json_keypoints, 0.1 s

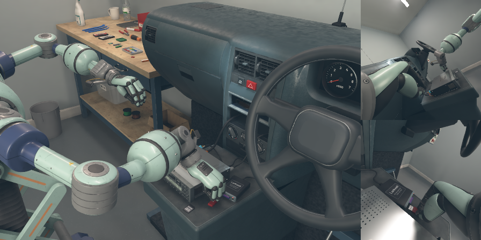R 525 -548 20, 13 -3 -99, 21 -98 6, 0, tips 15 37 123, 17 53 125, 6 45 63, -10 43 56. L 521 -115 175, 19 -59 -79, -24 75 -61, 0, tips 14 -45 123, 22 -52 126, 4 -50 125, -12 -51 122. Camera 0 -1102 713, 51 71 -49, 80 -60 -2
{"right": {"points": [509.7, -544.2, 138.9, 522.9, -537.9, 19.4, 527.0, -557.5, 20.5], "thumb": [15.5, 37.5, 123.2], "index": [16.5, 53.0, 124.6], "middle": [6.4, 45.0, 62.9], "ring": [-9.8, 43.3, 56.0]}, "left": {"points": [498.1, -45.1, 269.8, 518.2, -107.8, 169.1, 523.0, -122.9, 181.3], "thumb": [14.3, -44.7, 123.0], "index": [21.8, -51.7, 125.7], "middle": [4.0, -49.8, 125.0], "ring": [-12.3, -51.0, 121.7]}}

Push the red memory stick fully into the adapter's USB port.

{"right": {"points": [509.5, -544.5, 138.0, 522.3, -538.4, 18.5, 526.5, -557.9, 19.6], "thumb": [15.6, 40.1, 122.2], "index": [16.7, 49.6, 123.4], "middle": [6.3, 44.9, 63.3], "ring": [-9.8, 42.3, 57.0]}, "left": {"points": [498.9, -45.5, 269.7, 519.0, -108.2, 168.9, 523.7, -123.3, 181.2], "thumb": [15.4, -48.4, 121.3], "index": [20.5, -45.7, 123.6], "middle": [4.1, -48.1, 123.8], "ring": [-12.3, -51.1, 121.7]}}
